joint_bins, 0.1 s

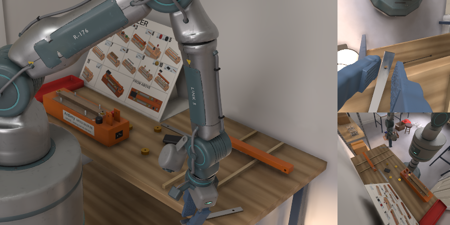R joints 45 49 121 42 23 -68, 361 -239 17, 9 28 -95, 29 91 30, 22. Torso joints 255. Base. Camera -418 -1043 895, 58 67 -47, 77 -64 4

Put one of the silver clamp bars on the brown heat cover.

128 130 128 130 127 126 62 128 128 128 128
